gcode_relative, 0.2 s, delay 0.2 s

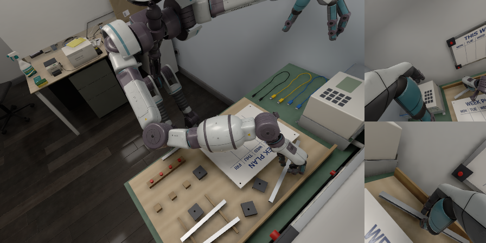R 892 57 62, 0 1 -100, 96 26 0, 10, tips 21 41 153, 30 72 155, 6 73 154. L 720 244 520, 0 0 -100, -97 -26 0, 119, tips 22 14 152, 30 -130 154, 6 -130 154. Base. Camera 1022 -424 891, -59 27 -76, 59 79 -18

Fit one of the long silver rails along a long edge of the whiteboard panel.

T1 G91 G1 X-7.4 Y0.9 Z-2.5 A0.1 B0.2 C-0.3 S0.0
